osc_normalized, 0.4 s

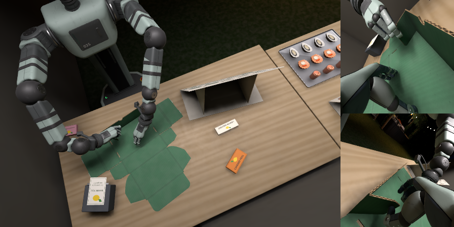R 536 -127 835, -2 14 -99, -22 96 14, 23, tips 13 15 90, 13 64 92, 5 37 62, -8 34 56. L 586 -16 793, 2 -2 -100, -47 88 -3, 81, tips 14 7 102, 18 -88 105, 3 -90 105, -11 -90 102. Base. Camera 904 51 1732, -34 12 -93, 48 87 -6

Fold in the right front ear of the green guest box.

[-0.002, 0.006, 0.000, 0.000, 0.000, 0.000, 0.43, 0.006, -0.004, 0.002, 0.000, 0.000, 0.000, 0.000, 0.000, 0.000, 0.000, 0.000, 0.000, 0.000, 0.000, 0.000, 0.000, 0.000, 0.000, -0.99, 0.000, 0.000, 0.000, 0.000, 0.000, 0.000, 0.000, 0.000, 0.000, 0.000, 0.000, 0.000, 0.000, 0.000, 0.000]
